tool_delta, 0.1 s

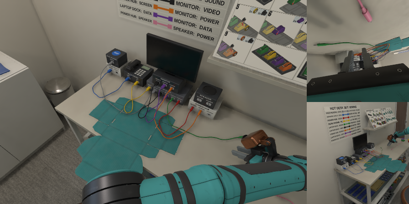R 367 657 341, -41 65 64, -84 1 -54, 23. Camera 1555, 2 73 68, 100 -3 0

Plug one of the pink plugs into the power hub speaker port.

R546506459476499481500
